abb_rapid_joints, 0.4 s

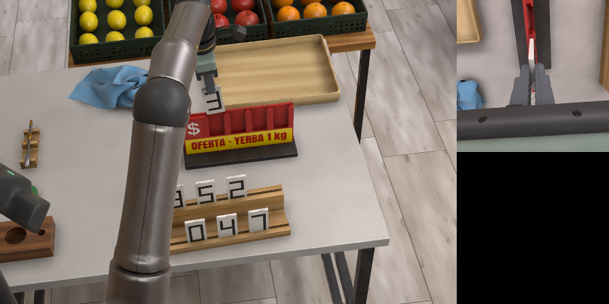R joints 26 35 14 71 -13 74 80, 615 -204 227, 0 -9 -100, -100 2 0, 5. Torso joints 469. Camera -630 -139 1356, 68 -5 -74, -13 -99 -6
MoveAbsJ [26.2,35.2,13.8,71.1,-13.2,73.6,79.8], vmax, fine, tool0;
g_MoveTo 4.9;
Set_torso [469.4];

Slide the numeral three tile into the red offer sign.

MoveAbsJ [26.5,36.0,13.9,71.7,-12.6,72.3,79.6], vmax, fine, tool0;
g_MoveTo 0.1;
